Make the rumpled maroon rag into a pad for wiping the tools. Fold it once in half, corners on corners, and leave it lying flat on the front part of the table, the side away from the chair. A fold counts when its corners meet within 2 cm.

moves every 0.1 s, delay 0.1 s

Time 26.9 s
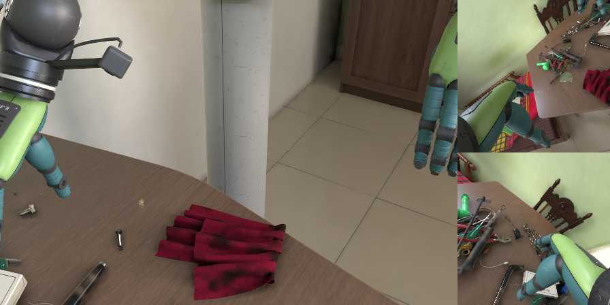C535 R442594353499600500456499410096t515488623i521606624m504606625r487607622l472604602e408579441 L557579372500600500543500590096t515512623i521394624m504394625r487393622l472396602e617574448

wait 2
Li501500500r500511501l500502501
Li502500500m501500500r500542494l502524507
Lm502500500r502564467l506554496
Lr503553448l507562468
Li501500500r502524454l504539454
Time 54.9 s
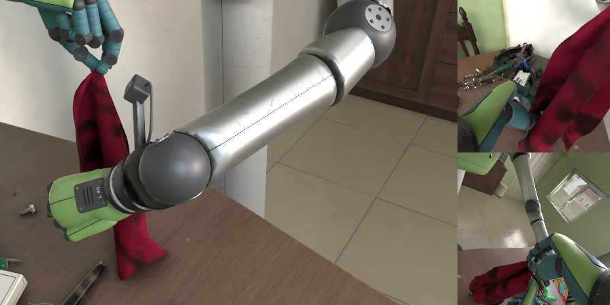C535 R458565390525597492597476509000t516544622i525555625m506553623r490543556l478542551e379558450 L449612381479573565595500530005t515463624i523443626m506443625r490460566l479461560e542567413

Lt499500500i500501500m500501500r500500499l501500500
Lt500498499i500502499m500501499
Lt500495498i500504499m500503499r500500498l500499498
Lt501489496i499507498m500505498r500500497l500500497
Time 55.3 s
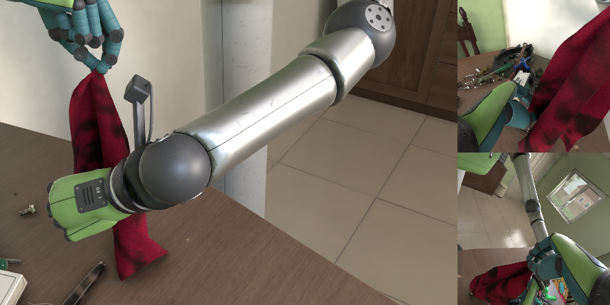C535 R458565390525597492597476509000t516544622i525555625m506553623r490543556l478542551e379558450 L449612381479573565595500530000t516459623i523445624m506445624r490460565l479461559e542567413

Lt502485494i499508497m500507497
Lt502485494i498508497r500500497l501500498
Lt502485494i498509497m499506497r500500497l501499498
Lt502485494l501499498
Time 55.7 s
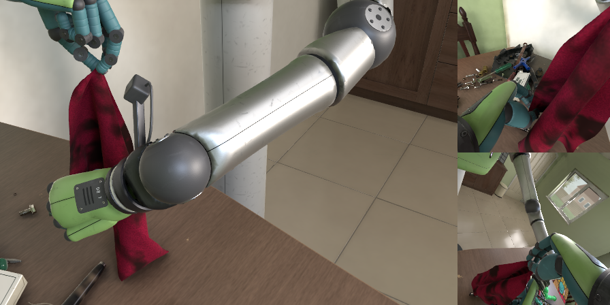C535 R458565390525597492597476509000t516544622i525555625m506553623r490543556l478542551e379558450 L449612381479573565595500530000t515457622i523446625m506447623r490460561l479461555e542567413

Lr500500497l500500498
Li498509496m500506497l500500498
Lt502485493r500499497l500500498
Ll500499498
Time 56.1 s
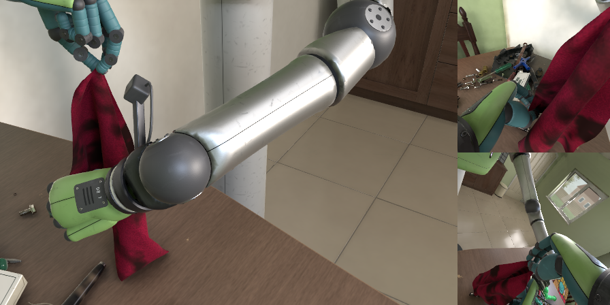C535 R458565390525597492597476509000t516544622i525555625m506553623r490543556l478542551e379558450 L449612381479573565595500530000t515456622i523446625m506448623r490460558l479460553e542567413

hold
Lt502485494r499499499
Ll500499499
Lr499499499
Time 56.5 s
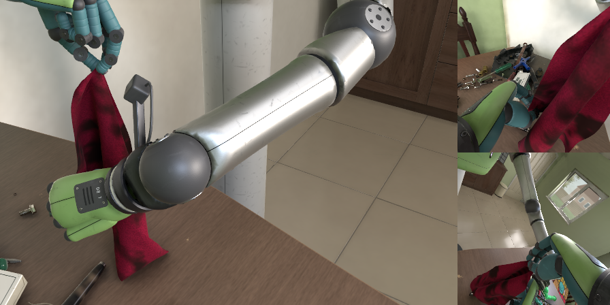C535 R458565390525597492597476509000t516544622i525555625m506553623r490543556l478542551e379558450 L449612381479573565595500530000t516456622i523445625m506448623r490458557l479459551e542567413

Li498510496r500498499
Lm499507497
hold
hold
hold
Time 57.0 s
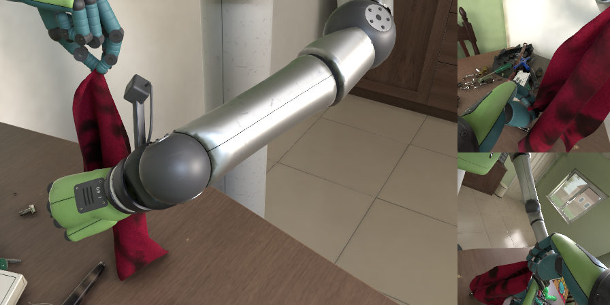C535 R458565390525597492597476509000t516544622i525555625m506553623r490543556l478542551e379558450 L449612381479573565595500530000t516456622i524445625m505448624r490457556l478458551e542567413

hold
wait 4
L500500499
L503497494499499499500
L505493487497498498500e504490494
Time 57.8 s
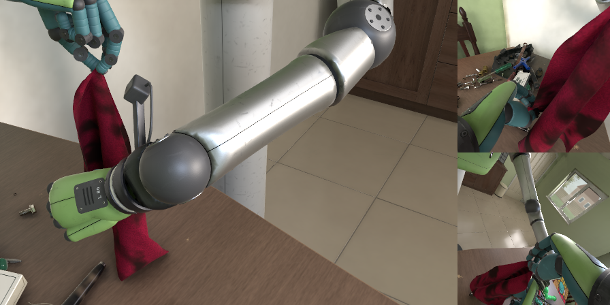C535 R458565390525597492597476509000t516544622i525555625m506553623r490543556l478542551e379558450 L449612380479573565595500530000t516456622i524445625m505448624r490457556l478458551e542567412

L508490479495497497500e505485491
L511487474493497497500
L514485472491496496500
L516483474490494495500t502485493
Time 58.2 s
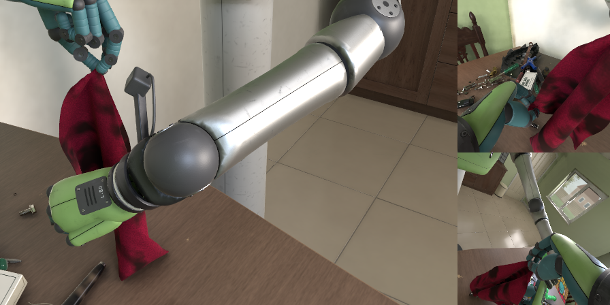C535 R458565390525597492597476509000t516544622i525555625m506553623r490543556l478542551e379558450 L453607371480579557594499535000t516456622i524445625m505448624r490457556l478458551e545560408

L517482479489494494500
L520480481487494494500
L523479484486493494500
L525479486487493493500
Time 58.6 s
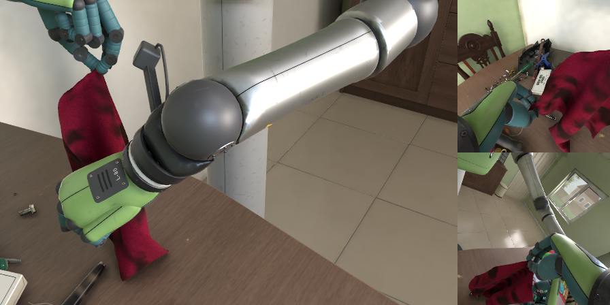C535 R458565390525597492597476509000t516544622i525555625m506553623r490543556l478542551e379558450 L461599361483590541590497544000t516455622i524445625m505449623r490457556l478458551e557554405

L525479489487493493500e533479495
L524478491487493494500
L525477494487493494500
L524477496487493493500
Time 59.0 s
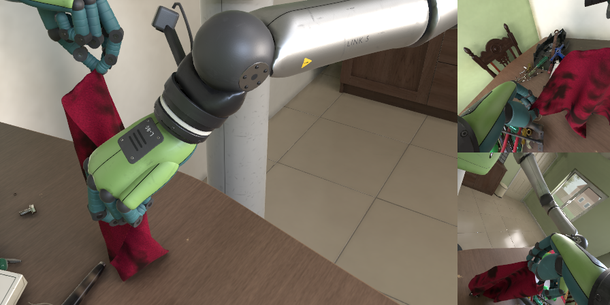C535 R458565390525597492597476509000t516544622i525555625m506553623r490543556l478542551e379558450 L472590356489597520584499554000t516455622i524445625m505449623r490457556l478458551e571546404

L524476498487493493500
L523475501488493494500
L522474505488493493500
L521473507487493493500
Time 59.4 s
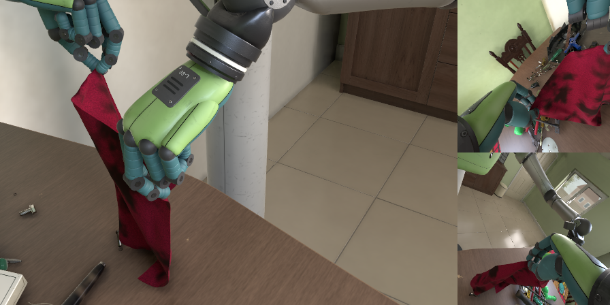C535 R458565390525597492597476509000t516544622i525555625m506553623r490543556l478542551e379558450 L483580355497600500578502563000t516455622i524445625m505449623r490457556l478458551e581537404

L518476508487494493500
L515480509487494493500e510482501
L511483508487493493500
L509486507488493493500
